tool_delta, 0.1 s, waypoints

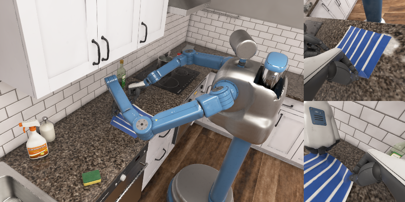R -50 1063 1522, -15 96 -22, -93 -5 37, 0, tips 21 57 177, 24 74 179, 9 64 89, -14 61 80, -31 59 72. L -164 1065 1338, -35 92 -17, -79 -39 -48, 0, tips 18 -58 177, 24 -74 179, 9 -64 89, -14 -61 80, -31 -59 72. Camera 2037, 6 56 82, 99 -11 0

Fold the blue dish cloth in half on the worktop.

R500503501500497502500t504542480i508458478m500500500r499500500l501500500 L497509501504498509500t508458481i508542478m500500501r500500500l501500500
